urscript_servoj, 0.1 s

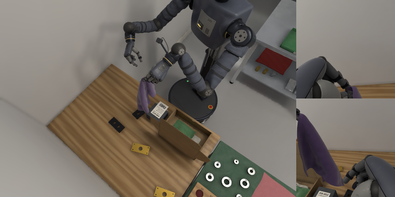R joints 27 22 -9 104 69 -77 22, 538 -98 372, -19 72 -67, 94 32 8, 18, tips 15 23 124, 15 70 126, 7 44 74, -10 40 66, -22 39 60. L joints 45 11 -30 120 -6 -100 70, 602 105 502, 57 -29 -77, -75 -56 -34, 0, tips 15 -40 125, 17 -53 126, 7 -45 63, -10 -43 56, -22 -42 51. Torso joints 901. Base. Camera 854 600 1386, -20 -40 -89, -84 54 -5
servoj([0.4672, 0.3913, -0.1604, 1.8186, 1.2071, -1.3410, 0.3808]) # right
rq_move(206) # right
set_thumb([0.015, 0.023, 0.124]) # right
set_index([0.015, 0.070, 0.126]) # right
set_middle([0.007, 0.044, 0.074]) # right
set_ring([-0.010, 0.040, 0.066]) # right
set_little([-0.022, 0.039, 0.060]) # right
servoj([0.7877, 0.1986, -0.5311, 2.0901, -0.1081, -1.7403, 1.2290]) # left
rq_move(255) # left
set_thumb([0.015, -0.040, 0.125]) # left
set_index([0.017, -0.053, 0.126]) # left
set_middle([0.007, -0.045, 0.063]) # left
set_ring([-0.010, -0.043, 0.056]) # left
set_little([-0.022, -0.042, 0.051]) # left
set_torso([0.901])
set_base([0.000, 0.000, 0.0000])

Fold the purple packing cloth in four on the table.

rq_move(207) # right
set_little([-0.021, 0.039, 0.059]) # right
rq_move(253) # left
set_thumb([0.017, -0.058, 0.118]) # left
set_index([0.019, -0.034, 0.118]) # left
set_middle([0.007, -0.045, 0.062]) # left
set_little([-0.021, -0.041, 0.052]) # left
set_base([0.000, 0.000, 0.0004])
